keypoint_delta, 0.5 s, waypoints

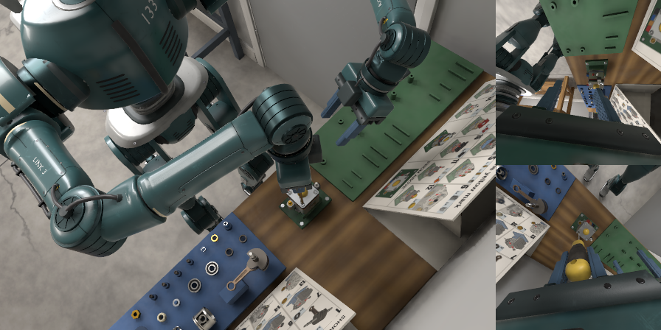R -48 653 269, 0 100 0, -8 0 100, 33. L 28 728 400, -55 81 -20, 35 0 -94, 60. Base. Camera 888, -18 89 41, 98 20 0

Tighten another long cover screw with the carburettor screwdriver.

R499502499478500541521500456 L500500500 B500500500
